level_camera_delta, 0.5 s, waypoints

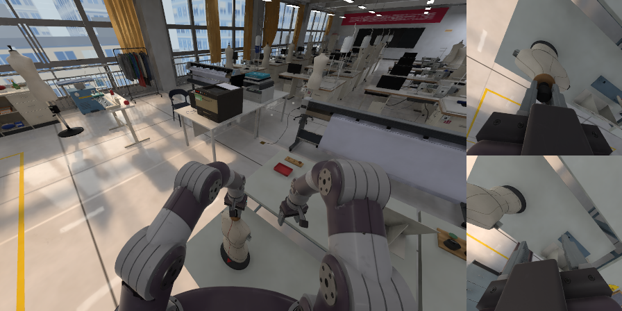R 246 655 370, 0 100 0, 98 0 19, 68. L 12 685 427, 1 100 1, 94 0 -34, 29. Base. Camera 1176, 0 61 79, 100 0 0

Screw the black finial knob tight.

R500500500 L500500500500524500497 B500500500
